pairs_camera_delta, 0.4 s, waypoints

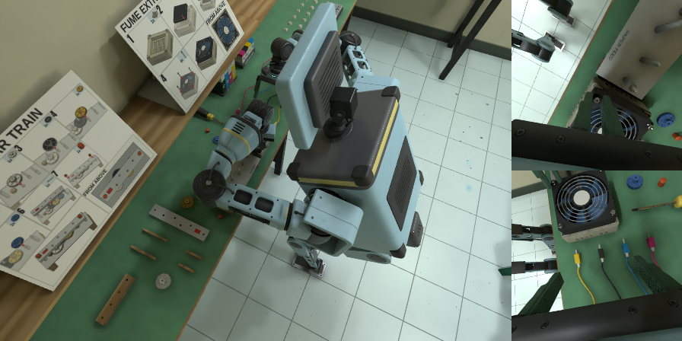R 55 -296 1288, -23 81 54, -90 -39 20, 110. L 15 -96 1207, 0 47 88, -99 -12 7, 15. Base. Camera 1892, 0 -48 -88

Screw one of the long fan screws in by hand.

R: position x=+0 y=+0 z=+0 | L: position x=+0 y=+0 z=+0 rotation rx=+0.0 ry=-3.8 rz=-7.0 | base forward=+0 left=+0 turn_left=+0.0
